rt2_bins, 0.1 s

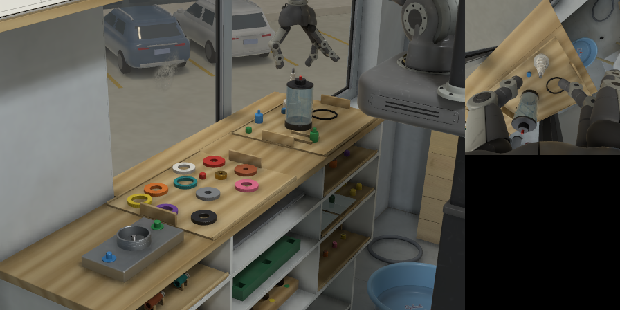R 638 -425 157, -1 1 -100, -62 -78 0, 71, tips 0 -52 176, 30 119 162, 0 42 178, -30 119 162. Base. Camera -487 1555 812, 52 -76 -39, -82 -57 1

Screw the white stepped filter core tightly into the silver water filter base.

0 128 128 126 128 129 129 147 128 128 128 128 129 127 128 133 129 128 129 127 128 128 128
